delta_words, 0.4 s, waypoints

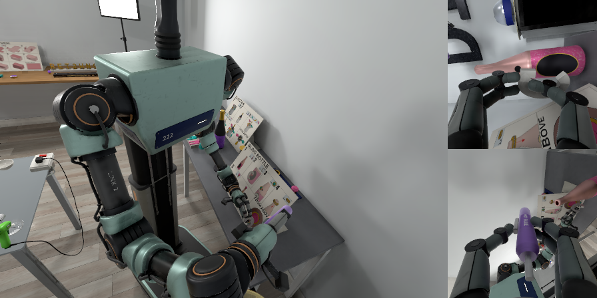R 164 400 275, 60 34 72, -41 91 -9, 27, tips 0 -22 146, 12 21 147, -12 22 147. L 185 751 521, 31 -4 -95, 16 99 2, 11, tips 0 17 130, 12 -11 131, -12 -11 131. Base. Camera 899, 6 60 80, 99 -10 0

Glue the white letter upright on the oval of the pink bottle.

R right 0 tipaway 0 close 16t500505498i500494499m500495499 L right 11 down 45 near 20 ccw 5 tipleft 8 close 11t500496498i500503499m500503499 B500500500
